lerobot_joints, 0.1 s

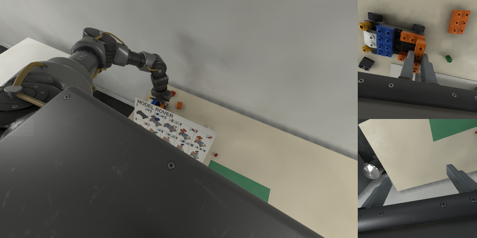R joints -4 135 2 124 -58 34 136, 357 -477 550, 0 0 -100, 0 100 0, 110. L joints 66 44 -107 79 -54 -11 -48, 484 386 87, 0 0 -100, 13 -99 0, 14. Torso joints 884. Base. Head 32 62. Camera 104 35 830, 40 25 -88, 53 -85 0
{"right_j1.pos": -4.2, "right_j2.pos": 135.5, "right_j3.pos": 1.6, "right_j4.pos": 123.7, "right_j5.pos": -57.8, "right_j6.pos": 34.3, "right_j7.pos": 136.4, "right_grip.pos": 100, "left_j1.pos": 66.2, "left_j2.pos": 43.5, "left_j3.pos": -106.9, "left_j4.pos": 79.0, "left_j5.pos": -54.2, "left_j6.pos": -10.7, "left_j7.pos": -47.8, "left_grip.pos": 13, "t1.pos": 883.7, "forward.pos": 0.0, "left.pos": 0.0, "turn_left.pos": 0.0, "pan.pos": 31.9, "tilt.pos": 61.9}

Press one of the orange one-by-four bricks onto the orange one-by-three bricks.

{"right_j1.pos": -4.2, "right_j2.pos": 135.5, "right_j3.pos": 1.7, "right_j4.pos": 123.8, "right_j5.pos": -57.8, "right_j6.pos": 34.3, "right_j7.pos": 136.4, "right_grip.pos": 100, "left_j1.pos": 66.1, "left_j2.pos": 43.6, "left_j3.pos": -106.9, "left_j4.pos": 79.0, "left_j5.pos": -54.1, "left_j6.pos": -10.7, "left_j7.pos": -47.9, "left_grip.pos": 0, "t1.pos": 883.7, "forward.pos": -0.1, "left.pos": 0.1, "turn_left.pos": 0.0, "pan.pos": 31.9, "tilt.pos": 61.9}
